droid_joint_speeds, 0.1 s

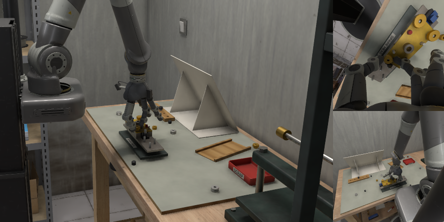R joints -18 19 -2 143 -1 21 -34, 372 94 105, 0 1 -100, 76 65 1, 26, tips 0 -25 175, 30 114 166, 0 23 178, -30 112 167. Torso joints 882. Base. Camera 55 -1498 707, 25 91 -32, 97 -25 3

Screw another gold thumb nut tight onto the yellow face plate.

[0.00, 0.00, 0.00, 0.00, 0.00, 0.00, 0.00, 0.83, 0.000, 0.000, 0.000, 0.000, 0.043, -0.038, 0.000, -0.016, 0.000, 0.000, 0.036, -0.034, 0.000, 0.000, 0.000, 0.00]
